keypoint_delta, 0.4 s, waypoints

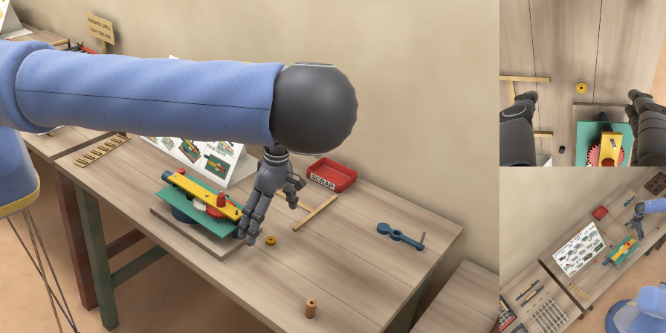R 84 801 955, 0 100 0, -67 0 -74, 152, tips 0 -92 177, 15 90 178, -15 90 178. Base. Camera 889, 2 56 83, 100 -4 0

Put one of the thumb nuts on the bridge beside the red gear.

R502518502480502478517499518t500517499i500480500m500480500 B500500500
